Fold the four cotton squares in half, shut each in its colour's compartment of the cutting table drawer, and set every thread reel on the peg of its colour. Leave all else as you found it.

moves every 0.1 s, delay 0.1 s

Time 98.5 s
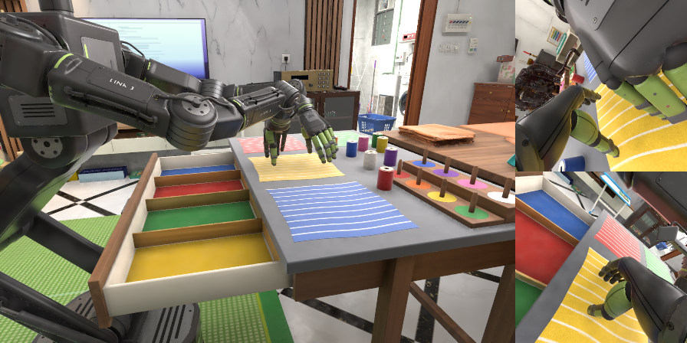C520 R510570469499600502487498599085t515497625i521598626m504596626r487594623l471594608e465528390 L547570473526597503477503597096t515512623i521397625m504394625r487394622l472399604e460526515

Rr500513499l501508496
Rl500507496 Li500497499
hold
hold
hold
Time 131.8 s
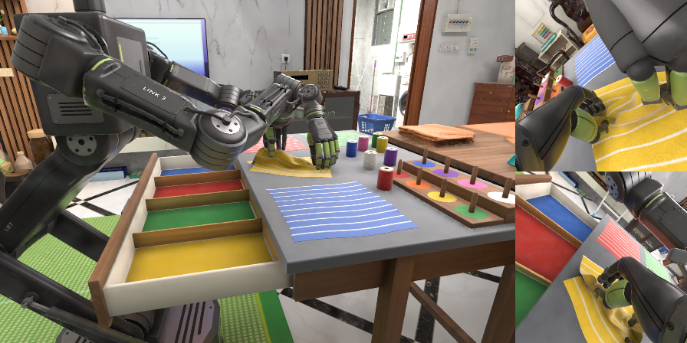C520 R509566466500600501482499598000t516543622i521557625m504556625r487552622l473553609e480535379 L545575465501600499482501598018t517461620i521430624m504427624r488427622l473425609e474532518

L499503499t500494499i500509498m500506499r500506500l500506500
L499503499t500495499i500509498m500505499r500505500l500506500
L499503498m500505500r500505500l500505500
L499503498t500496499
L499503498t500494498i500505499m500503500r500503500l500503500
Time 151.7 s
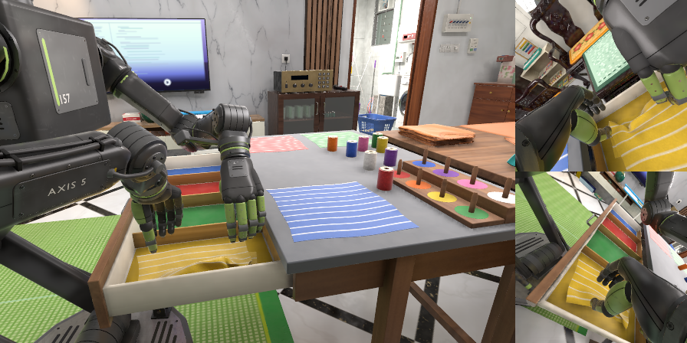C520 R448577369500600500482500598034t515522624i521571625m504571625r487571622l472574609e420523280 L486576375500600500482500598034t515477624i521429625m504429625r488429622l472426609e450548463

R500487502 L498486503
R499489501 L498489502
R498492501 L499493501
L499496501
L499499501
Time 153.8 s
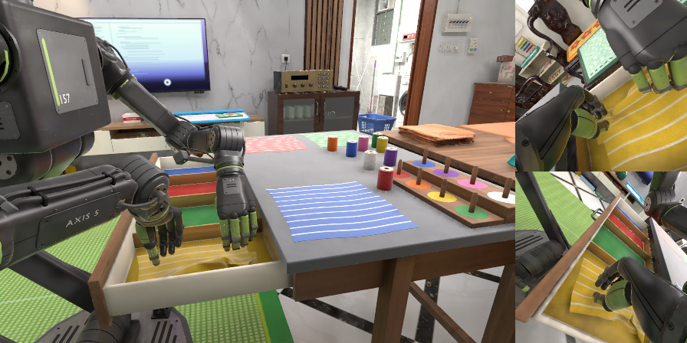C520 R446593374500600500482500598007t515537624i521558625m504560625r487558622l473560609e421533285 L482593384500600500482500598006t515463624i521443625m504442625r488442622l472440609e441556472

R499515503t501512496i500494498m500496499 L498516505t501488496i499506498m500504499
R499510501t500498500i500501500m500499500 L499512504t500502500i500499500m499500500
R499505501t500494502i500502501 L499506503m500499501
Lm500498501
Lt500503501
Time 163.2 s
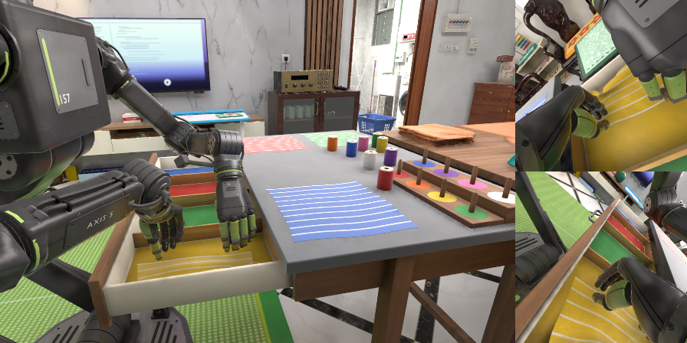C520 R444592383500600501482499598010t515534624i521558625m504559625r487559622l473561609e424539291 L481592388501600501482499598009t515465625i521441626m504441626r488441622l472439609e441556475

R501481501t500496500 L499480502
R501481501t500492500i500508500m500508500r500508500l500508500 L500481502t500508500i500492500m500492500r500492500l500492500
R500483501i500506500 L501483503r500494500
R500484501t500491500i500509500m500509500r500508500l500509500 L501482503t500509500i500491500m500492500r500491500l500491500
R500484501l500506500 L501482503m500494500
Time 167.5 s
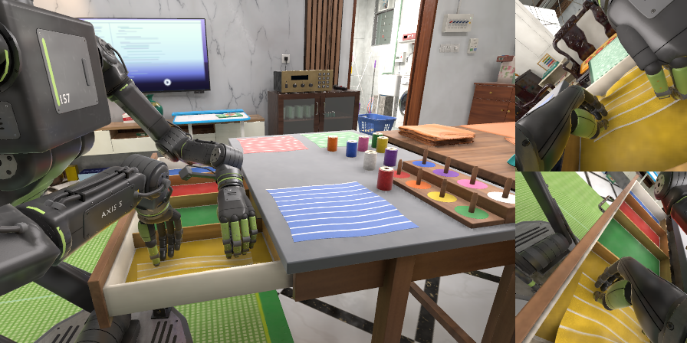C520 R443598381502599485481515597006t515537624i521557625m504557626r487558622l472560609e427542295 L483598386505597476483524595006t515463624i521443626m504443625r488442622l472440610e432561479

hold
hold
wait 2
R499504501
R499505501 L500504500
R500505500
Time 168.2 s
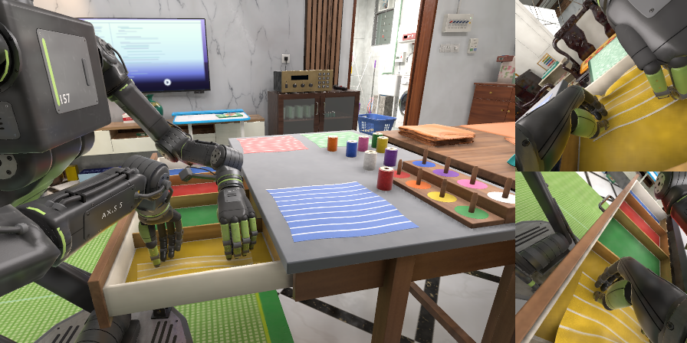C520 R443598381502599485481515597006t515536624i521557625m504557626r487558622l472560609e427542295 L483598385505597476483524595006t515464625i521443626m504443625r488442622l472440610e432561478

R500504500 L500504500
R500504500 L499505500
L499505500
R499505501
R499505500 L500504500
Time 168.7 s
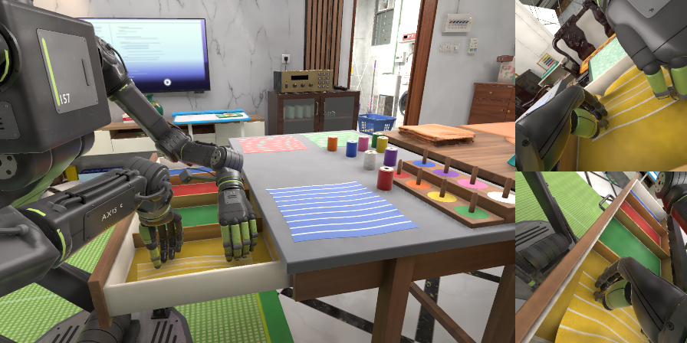C520 R443599381502599485481515597006t515536624i521557625m504557626r487558622l472560609e427542295 L482599385505597476483524595006t515464625i521443626m504443625r488442622l472440610e432562478

R500504497 L500505498
R501504495 L500505495
R501505495 L501504495
R500505495 L501504495
R500504496 L500504495
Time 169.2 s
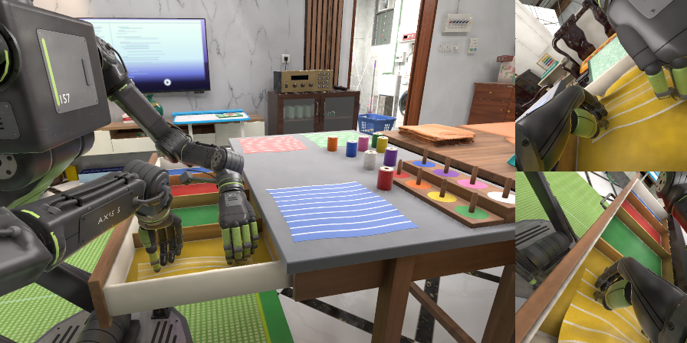C520 R444600379502599485481515597006t515536624i521557625m504557626r487558622l472560609e426541293 L483600383505597476483524595006t515463624i521443626m504443625r488442622l472440610e432562476

R501504496 L500504496
R501505495 L501504496
R500505495 L501503495
R500505495 L500503495t500501500
R500504495 L500503495
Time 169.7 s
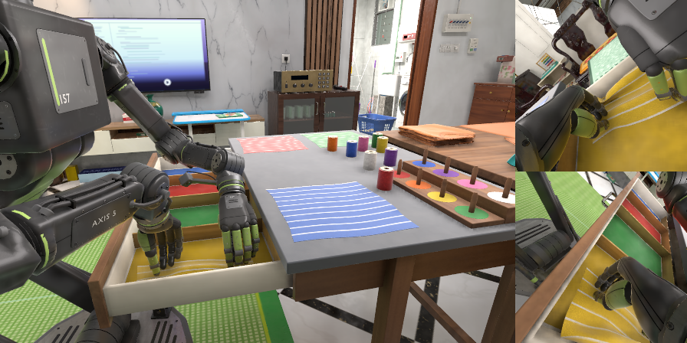C520 R444600376503599485481515597006t515536624i521557625m504557625r487558622l472560609e425540291 L483600380504597476483524596006t515463624i521443626m504443625r488442622l472440610e433562473

R501504495 L501503496
R501504495i500501501 L501503496
R501504495 L501503495
R500504496 L500503496t501500500
hold
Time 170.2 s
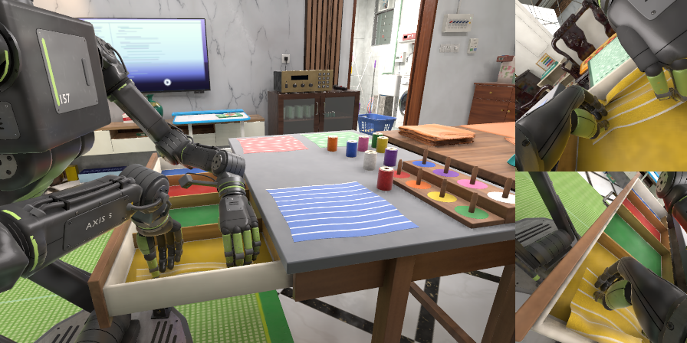C520 R445600373502599485481515597006t515536624i521557626m504557626r487558622l472560609e424538289 L484599377504597476483524595006t515464624i521443626m504443625r488442622l472440610e434562471

hold
hold
hold
Ri501502500
hold
L500503500t499500500
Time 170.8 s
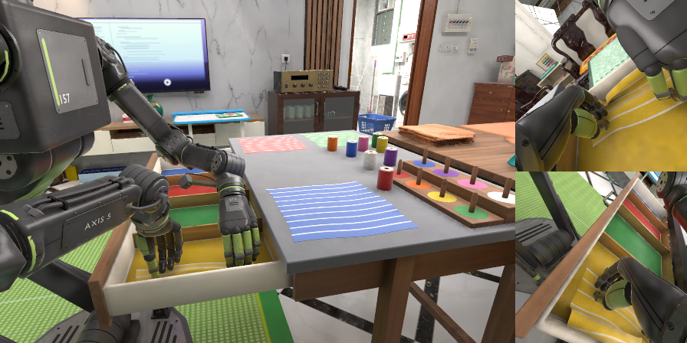C520 R445600373502599485481515597006t515536624i521557625m504557626r487558622l472560609e424538289 L484600377505597476483524595006t516464624i521443626m504443625r488442622l472440610e434562471

Ri500502500
Rm500501500
hold
hold
R499504500502500500500 L500504500503500501500
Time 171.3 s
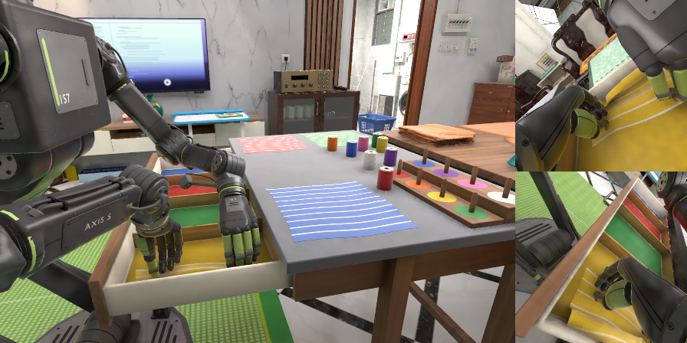C520 R445600373502599485481515597006t515536624i521557625m504557625r487558622l472560609e424538289 L484600377505597476483524595006t515463624i521443626m504443625r488442622l472440610e434562471

R500503499505500501500 L500504500507500501500
R500503499506500501500m500501501 L500503499509500501500
R500504500506500501500i500500501 L499503499509500502500
R500504500506500501500 L500504499508500502500
R500503499506500501500 L500504500508500502500
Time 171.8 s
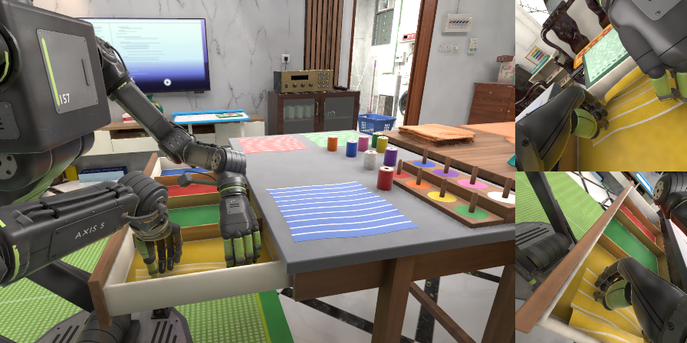C520 R445600373501600495481505598006t515536624i521557625m504557625r487558622l472560609e421536287 L484600377502599489482511598005t515463624i521443626m504443625r488442622l472440610e439559467

R500503499506500501500 L500503500508500501500
R500503500505500501500 L500503500508500501500t501501501
R500503500503500501500 L500503501505500501500t501501501
L499503502m500499500
R499503501 L499503502501500500500
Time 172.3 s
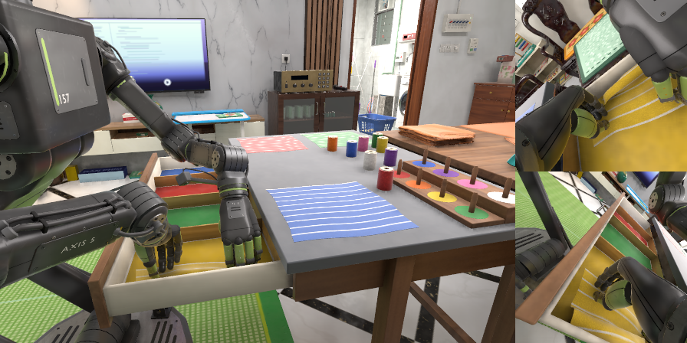C520 R445600373499600503481497598006t515537624i521558626m504558626r487558622l472560609e419534285 L484600376500600501482499598006t515464625i521443626m504443625r488442622l472440610e442557463

R499502502i500499500
R499502504 L499503505
R498502506i500499499 L498503508t500500499
R498502507 L498503509i500500499
R498502508 L498503510
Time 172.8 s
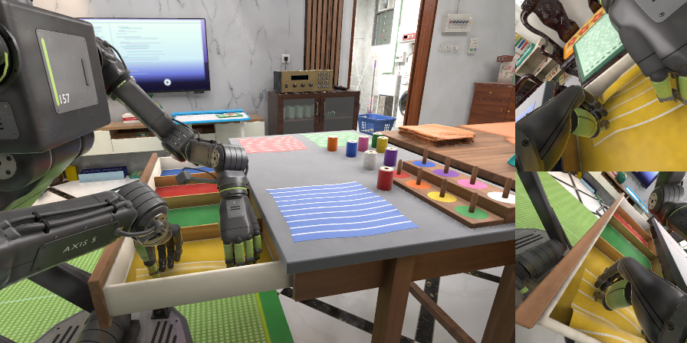C520 R445600374499600503481497598006t515536624i521557625m504558626r487558622l472560609e420535286 L484600378500600502482499598006t515464625i521443626m504442625r488442622l472440610e441557465

R498502507i500501500 L498503510
R498502507 L498503509
R498502508 L498503508t500497499m500501500r500505500l500505500
R498502508 L498503509t501491497i500503499m500502499
R498502507 L498503510t501485495i500506498m500504499
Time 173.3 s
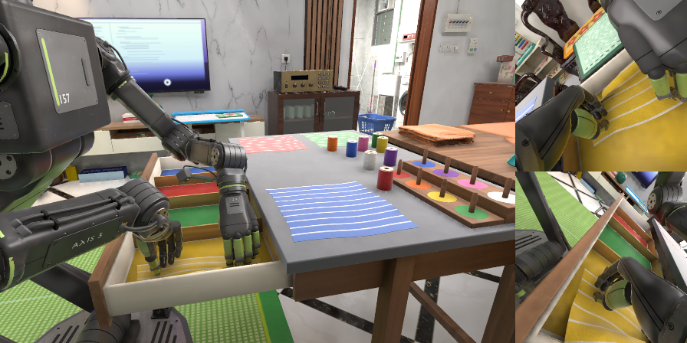C520 R444600378499600503481497598007t515536624i521557625m504558626r487558622l472560609e421538288 L483600382500600502482499598005t515463624i521443625m504443625r488444622l472442610e440558469

R498502508 L497503510t501485495i500507498
R498502508 L497502509m500503499
R498502507 L498503509t501493497r500501500l500501500
R498502507 L499503509t500511503i500498501m500497501r500495500l500495500
R498502508 L498503509i500497501
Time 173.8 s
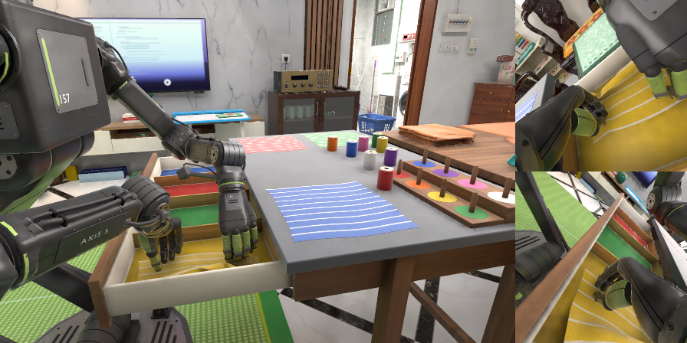C520 R443600381499600503481497598007t515536624i521558625m504558626r487558622l472560609e422540290 L482600387500600502482499598000t515453621i521445624m504446624r488447622l472445610e439558473

R498502508 L498503509r500496500
R498502508 L498503510i499498502
R498502508 L498503510i499499501
R498502507t501501499 L497504509
R498502507 L497504510
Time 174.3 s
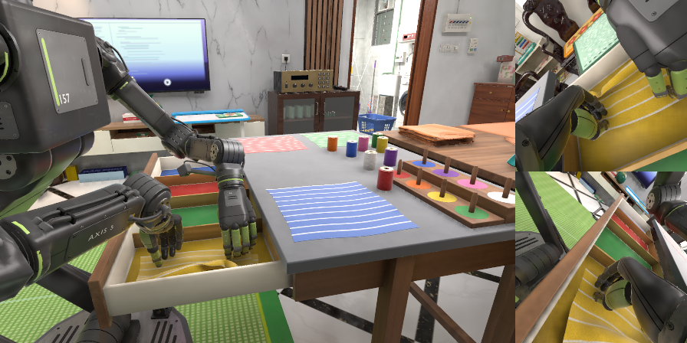C520 R443600385499600503481497598007t515536624i521558625m504558626r487558622l472560609e423542292 L482600391500600501482499598007t515464624i520441626m504443625r488442622l472440610e438558476

R498502507 L498504510
R498501508 L498503509i501501499
R498501507m500499499r500496500l500496500 L498503509i501502499
R499502504t500504499i500497499m500498499r500494500l500494500
Rt501509497i499495498m500496498 L500503502
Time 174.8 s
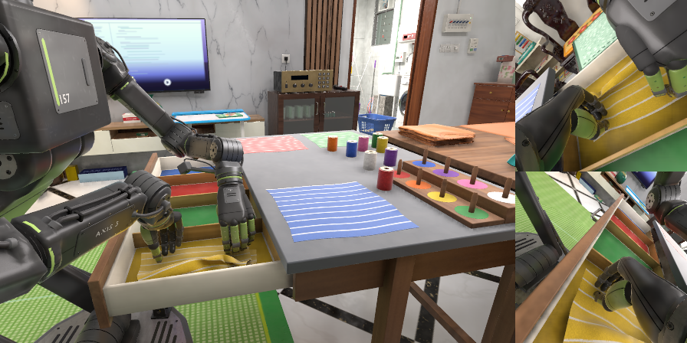C520 R442600388499600503481497598006t516537624i521557625m504557625r487556622l472558610e424544294 L481600395500600502482498598006t515464624i521442625m504443625r488442622l472440610e436558480

R500504501t501513496i499493498m500496499
Rt501509497
Rt499493502i500503501m500503501r500505500l500505500
Rt499492503
R499502500t499490503i501506501m500507501r500508500l500507500 L499502501t500503500i500497500m500496500r500497500l500497500
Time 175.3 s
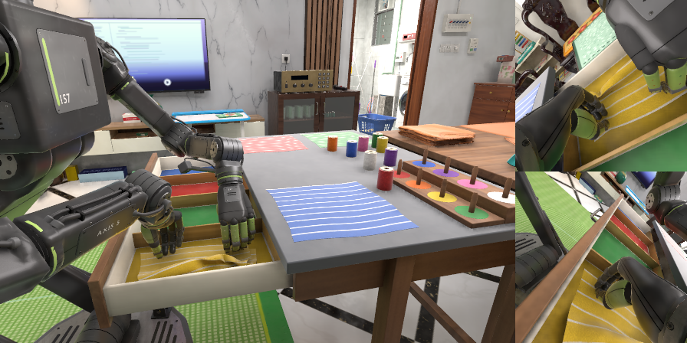C520 R442600388499600503481497598000t515541622i521555625m504555624r487554622l472556609e424544294 L481600395500600502482498598006t515464624i521443625m504443625r488442622l472440610e436558480

R499498500499501499500l500505500 L499498500499500500500
R500494500498501499500t500493500i500506500m500506500r500507500l501507500 L499494500t500506500i500493500m500493500r500493500l500494500
R501488500i500505500m500505500 L500489500499500500500
R502483500498500500500t500495500i500504500m500504500r500504500l500505500 L500484500t500506500i500494500m500494500r500494500l500494500
R501481500t500495500i500505500m500504500r500504500l500504500 L500482499499500500500
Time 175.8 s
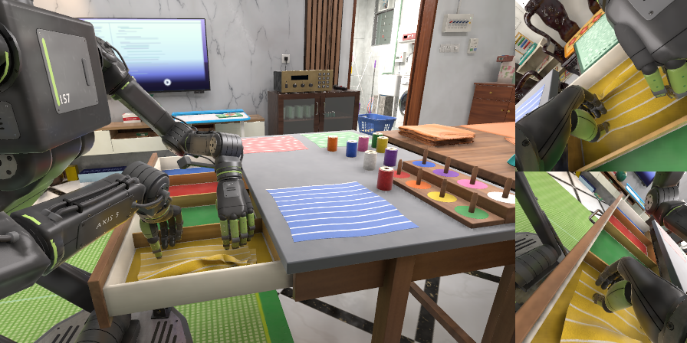C520 R442595388500600501482499598018t515531624i521563625m504563625r487564622l473566610e426542294 L481595395500600501482499598019t515470624i521436625m504436625r488436622l472434610e438556480

R501481501t500494500i500505500m500505500r500505500l500506500 L500481499t500506500i500495500m500495500r500495500l500494500
R501482499i500505500m500505500r500505500 L500480499
R501482498t500495500i500505500m500505500r500505500l500505500 L500480499t500506500i500494500m500495500r500494500l500495500
R502482499t501496500i500504500m500504500r500504500l500504500 L499480499
R502482500t501494500i500505500m500505500r500505500l500505500 L499480500t500506500i500494500m500494500r500495500l500495500
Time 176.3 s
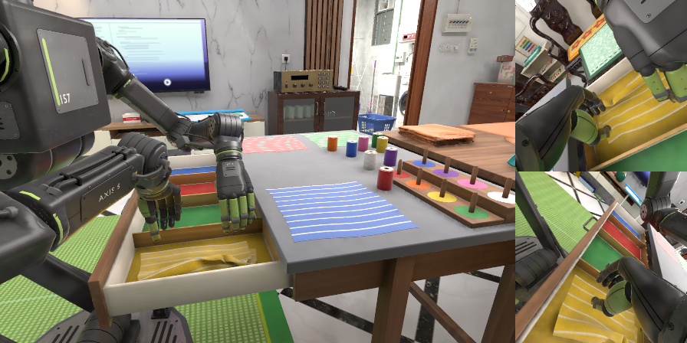C520 R443582387500600500482500598032t514524624i521570625m504570625r487571622l473573610e429538293 L481582394500600500482500598033t515477624i521429625m504429625r488429622l472427610e442553480

R502482500i500504500m500505500r500504500l500504500 L500481501m500496500
R502481500t500495500i500505500m500505500r500505500l500505500 L501480501t500505500i500495500m500495500r500495500l500494500
R501482500t500496500i500504500m500504500r500504500l500504500 L501481500
R500483500t500496500i500504500m500504500r500505500l500504500 L501482499t500504500i500496500m500496500r500496500l500496500
R500484500t500497500 L500484500
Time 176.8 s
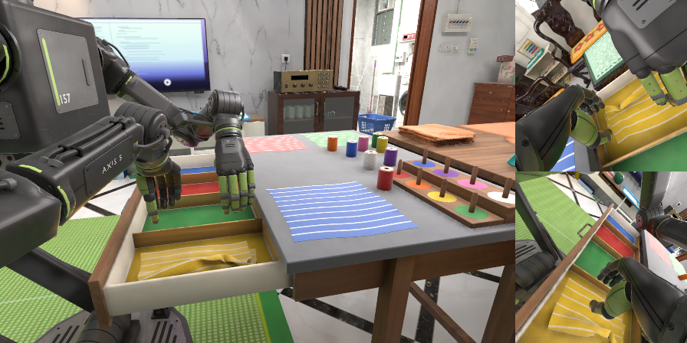C520 R445571387500600500482500598045t515517624i521577625m504577625r487577622l472580610e433534293 L482571394500600500482500598046t515483624i521423625m504423625r488422622l472420610e446549479

R500487500 L499488500
R500494500 L499494500
R500499500
hold
hold
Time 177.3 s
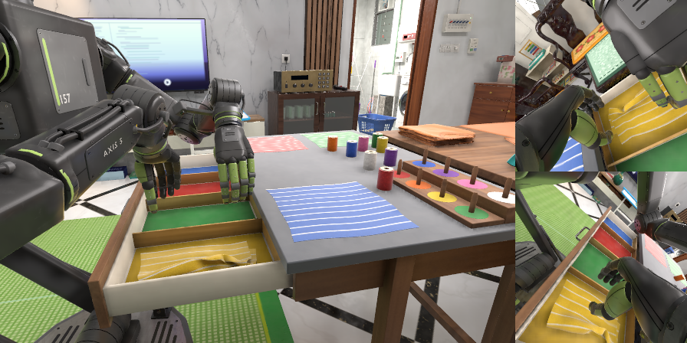C520 R445566387500600500482500598049t515515624i521579625m504579625r487580622l472581610e434533292 L482566394500600500482500598050t515486624i521421625m504421625r487421622l472418610e448547479

hold
hold
R499500501 L499500501
R499499501 L499499501
R499499501
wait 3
B507499498
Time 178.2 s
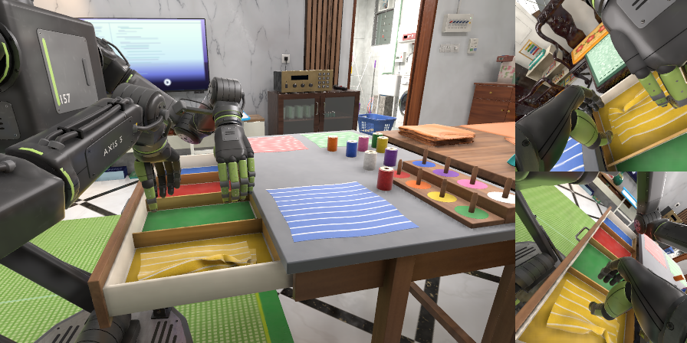C520 R445566387500600500482500598049t515515624i521579625m504579625r487580622l472581610e434533292 L482565394500600500482500598050t515486624i521421625m504421625r487421622l472418610e448547479

B520497496
B534495493
B544494491
B547494490
B545494491
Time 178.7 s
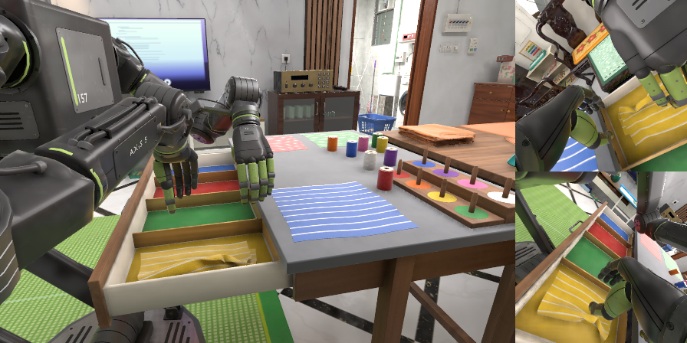C520 R461566383500600500484500599050t515515624i521579625m504579625r487580622l472581610e450533289 L498566389500600500484500599050t515486624i521421625m504421625r487421622l472418610e469547475

B536495492
B523497495
hold
hold
hold
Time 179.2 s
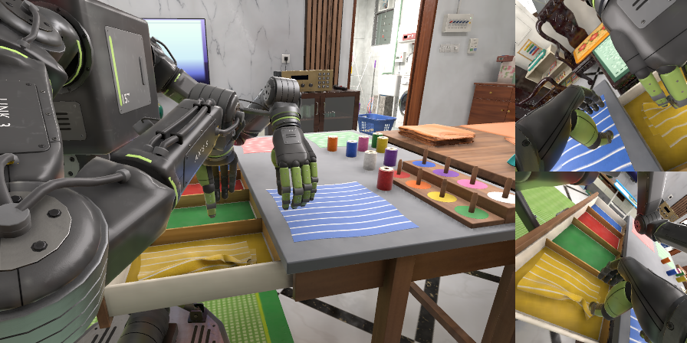C520 R474566380500600500486500599050t515515624i521579625m504579625r487580622l472581610e459533287 L511566386500600500486500599050t515486624i521421625m504421625r487421622l472418610e481547473

hold
hold
hold
hold
hold
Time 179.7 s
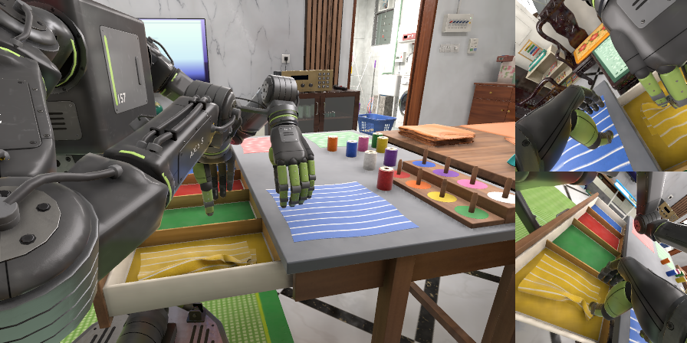C520 R474565380500600500486500599050t515515624i521579625m504579625r487580622l472581610e459533287 L511565386500600500486500599050t515486624i521421625m504421625r487421622l472418610e481547472

hold
hold
R505501501t500499500i500501500m500501500l500501500 L505501502r500499500
R511501503t500498500i500502500m500502500r500502500l500502500 L511500504t500502500i500498500m500498500r500498500l500498500
R517501505 L517500506
